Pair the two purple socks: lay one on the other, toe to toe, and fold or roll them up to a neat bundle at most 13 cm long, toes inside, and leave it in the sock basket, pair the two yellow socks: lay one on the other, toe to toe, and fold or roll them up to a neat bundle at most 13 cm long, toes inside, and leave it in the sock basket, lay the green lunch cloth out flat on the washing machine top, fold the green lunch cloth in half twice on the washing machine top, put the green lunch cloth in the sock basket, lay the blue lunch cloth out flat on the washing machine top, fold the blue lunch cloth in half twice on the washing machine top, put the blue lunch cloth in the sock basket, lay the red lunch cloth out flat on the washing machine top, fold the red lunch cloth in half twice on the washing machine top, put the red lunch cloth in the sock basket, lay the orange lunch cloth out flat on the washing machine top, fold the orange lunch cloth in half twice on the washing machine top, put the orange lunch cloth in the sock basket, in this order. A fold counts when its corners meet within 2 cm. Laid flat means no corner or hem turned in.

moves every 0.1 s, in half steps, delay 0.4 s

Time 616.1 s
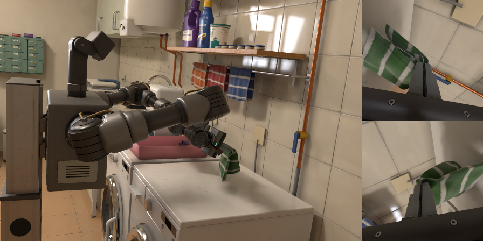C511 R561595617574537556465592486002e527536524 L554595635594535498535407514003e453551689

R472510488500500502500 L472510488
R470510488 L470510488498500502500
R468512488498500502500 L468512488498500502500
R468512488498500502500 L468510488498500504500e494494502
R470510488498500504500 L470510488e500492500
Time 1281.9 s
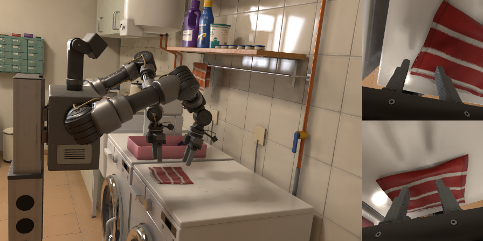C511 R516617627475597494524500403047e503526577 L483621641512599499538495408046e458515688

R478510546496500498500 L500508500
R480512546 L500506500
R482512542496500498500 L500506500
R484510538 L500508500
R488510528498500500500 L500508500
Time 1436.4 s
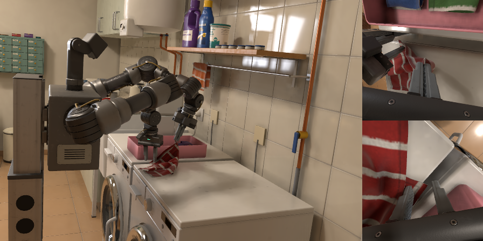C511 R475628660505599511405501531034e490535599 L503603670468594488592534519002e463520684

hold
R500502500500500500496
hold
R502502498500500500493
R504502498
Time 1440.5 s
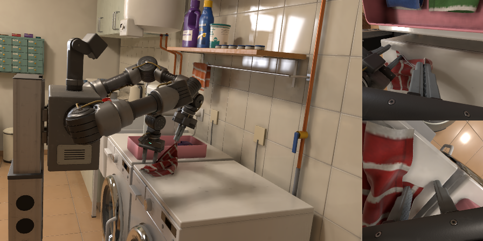C511 R473630651492599512405488530040e500538589 L503603670468594488592534519002e462520684

R500500500498500498500
R500498500498500496500
R500496498498500496503
R504496500496500492500
R510498502494500486500
R512500504496500484500
R512502506496500486500
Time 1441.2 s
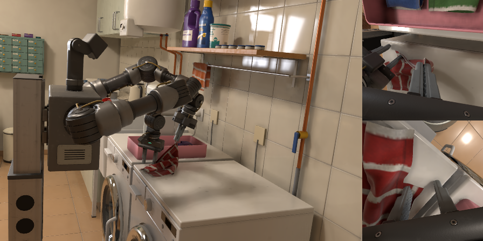C511 R473630651494599511405491530039e499537590 L503603670468594488592534519002e462520684

R508504504
R504506502
R500506498
R500508498
hold
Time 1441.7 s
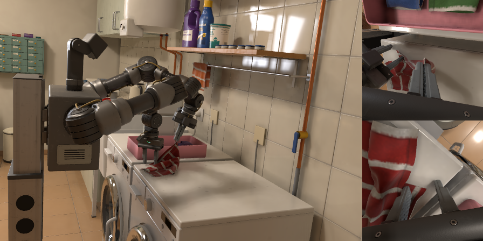C511 R476630651504600507405502531042e494535595 L503602670468594488592534519002e462520684

R500504500
hold
hold
R500504500
hold
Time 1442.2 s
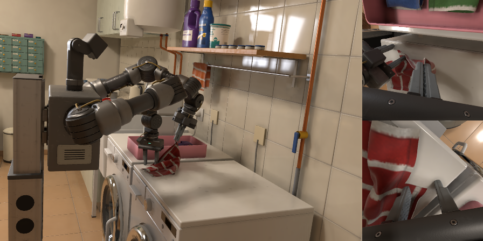C511 R476631651504600507405502531042e494536595 L503602670468594488592534519002e462520684

hold
R502504500500500500496
R504504498500500500491
R506504498
R506504498500500500495
R506504498
R506504498500500500493
R506504498e500496498
R506506498500500500497
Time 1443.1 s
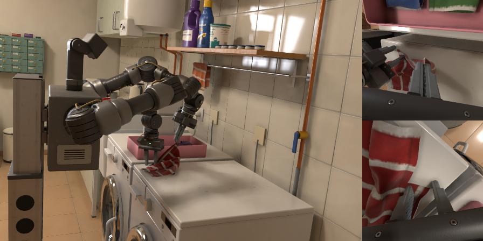C511 R477631651505600506405503531029e494535595 L503602670468594488592534519002e462520684

R506506498500498498500
R506504498
hold
hold
R502504498
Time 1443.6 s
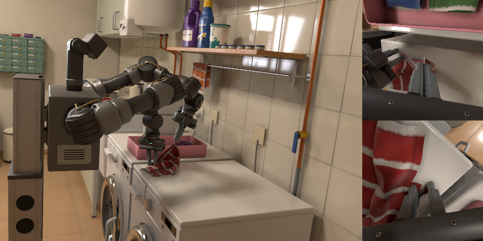C511 R478631651506600506405503530018e494535595 L503602670468594488592534519002e462520684

hold
hold
R504506498498500498494
R506504498498500498491
R506504498498500496500
R506504498500500496493
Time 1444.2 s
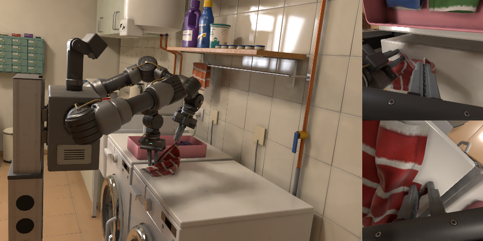C511 R478631651506600506405504530018e494534595 L503602670468594488592534519002e462520684

R506506496
R506506498500500500495
R508506496
R508506498
R506506498
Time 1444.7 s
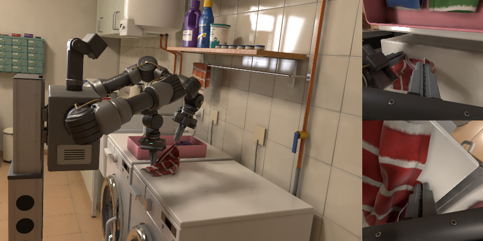C511 R480631650509599506405507530003e493534595 L503602670468594488592534519002e462520684

hold
hold
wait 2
R502502498
R502496496
R502488496
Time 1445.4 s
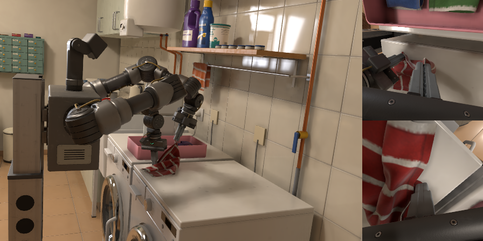C511 R481631650509599506405507530000e494534595 L503602670468594488592534519002e462520684

R500478496
R498474496
R498474496
R500480496
R502486498
hold
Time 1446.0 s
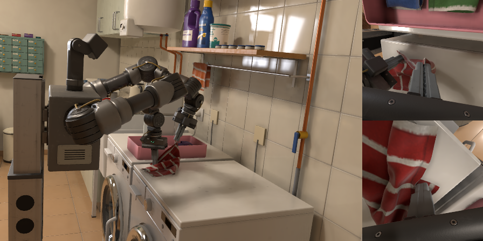C511 R481627649509599505405507530000e494532593 L503602670468594488592534519002e462520684

R500496500
hold
hold
hold
R498492492502500504510
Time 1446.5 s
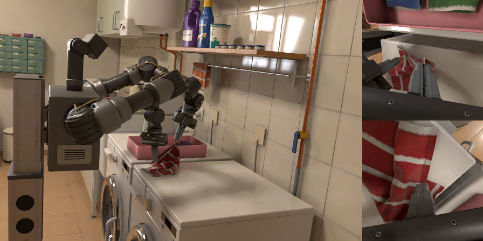C511 R481624649509599505405507530000e494529592 L503602670468594488592534519002e462520684

R494480484504498508520
R492466474508496512500
R492456466510494516521e535476434
R494454460512492516500
R498460458514490514503
R504470458514490510500
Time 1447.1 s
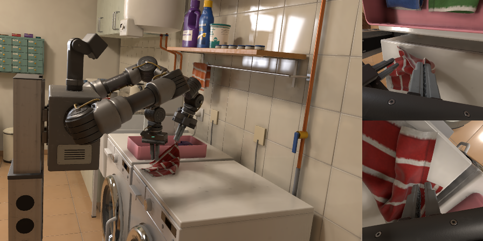C511 R480620646504600508404501529020e497528587 L503603670468594488592534519002e462520684

R510478456512490506504
R512482452510486504500 L498494498500500498500
R514484448512484502503 L494488494502498496500
R518484444512484500500 L490478490502498494500e482474512
R518486442512484500503 L488470486504498494500
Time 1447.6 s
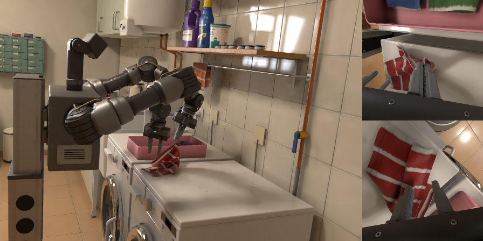C511 R480612637493598519403490521037e505524571 L503603670468594488592534519002e462520684

R520486440512482498500e515500410 L486460480504496492500
R520488440512482498504e511502408 L484454478504496490500
R520488444512484498500e509506408 L482448476504496490500e464456512
R516488448514484500503e505512410 L480446476504496488500
R516488454514486500500e503516414 L480442474506496488500
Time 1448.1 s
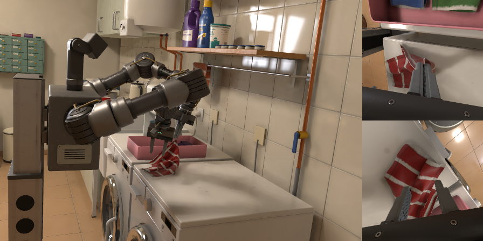C511 R484607621489595529401488505043e513525545 L501597667473596490593529521002e458514688

R514486460514488500500 L482442476506496490500e460452492
R514484468516490500500 L484444476504496492500e462450484
R514484472518490500500 L486448478502496492500
R516484474520490502500 L488448480502496492500
R518482476522492502503 L490446482504496494500
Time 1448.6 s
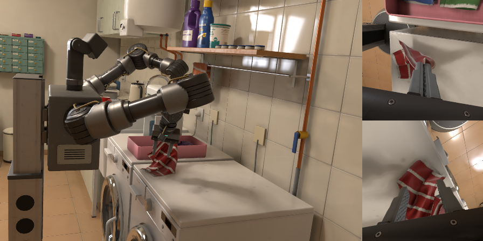C511 R489604609486591539401489490050e514527523 L496583661483598494595518526002e448503689

R520480478524492502500 L490442480504498494500
R520478478524492502504 L490438478502498494500e466462470
R522478480526492502500 L488436478502496494500e462460468
R522478484526492502500 L488434480502496494500
R522480486526492502500 L490434480502496494500
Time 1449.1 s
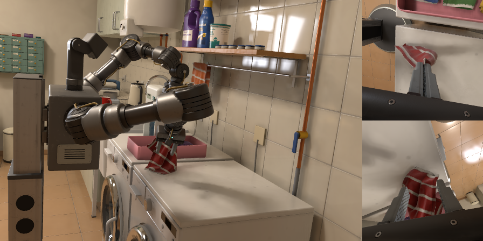C511 R493600602482583553402491480052e512535503 L493569656490599496595511529002e441494685

R524480486526492502503 L492434480502498494500e466466456
R522480486526494502500 L492436482502498496500e466466450
R520480488524494502500 L492438482502496496500e468472450
R518482490522494502500 L492444482502496496500
R516484492520496504500 L494450486502498496500
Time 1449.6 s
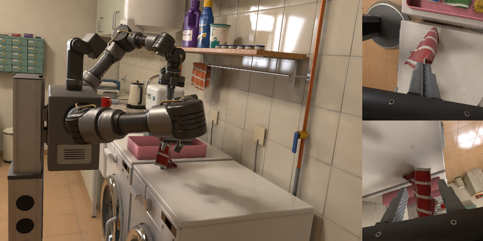C511 R498595598477570567404494473057e508543490 L491554651495600497595506532002e434487678

R516486494516496502500 L496458490502498496500
R512490496514496502503 L496464490
R508492498510498500500 L496474492
R504494498506500502500 L498484496502500498500
L498492498
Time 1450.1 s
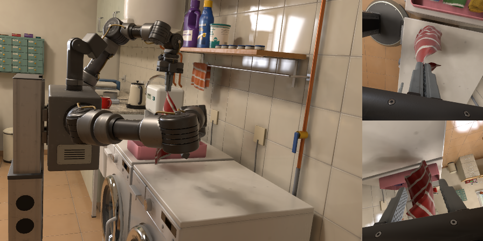C511 R503590595471554579406499467057e503551479 L489539646499600499594501534002e425479664

hold
R500500502 L500500502
hold
hold
hold
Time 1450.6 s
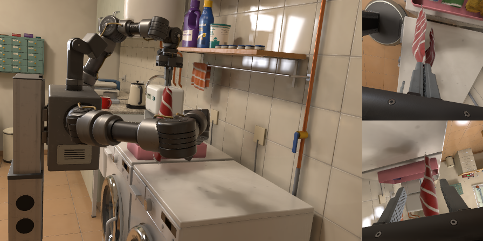C511 R504589595470550581406500466060e502553477 L488535645500600500594500534002e423478660

hold
hold
hold
hold
hold
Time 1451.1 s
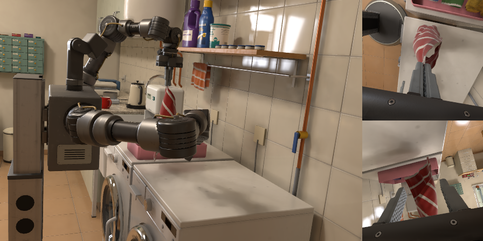C511 R505589595470550581406499466060e502553477 L488535645500600500594500534002e423478660

hold
hold
hold
hold
hold
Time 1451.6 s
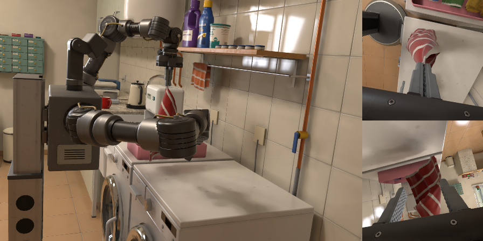C511 R505589595470550581406499466060e502553477 L488535645500600500594500534002e423478660

hold
hold
hold
hold
hold
